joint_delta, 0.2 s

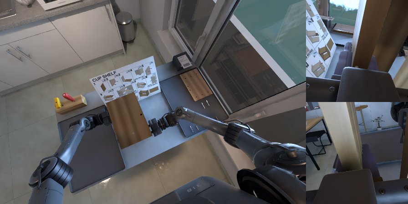R joints 8 26 -46 73 -51 37 -6, 306 19 189, 0 100 0, 100 0 0, 20. L joints 42 19 -82 33 -29 75 16, 483 62 190, 0 -100 1, -100 0 0, 20. Torso joints 660. Base. Camera 208 -21 965, 30 -13 -94, -40 -92 0

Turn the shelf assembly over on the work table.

R500500499499500501499522 L501497498494502503502527
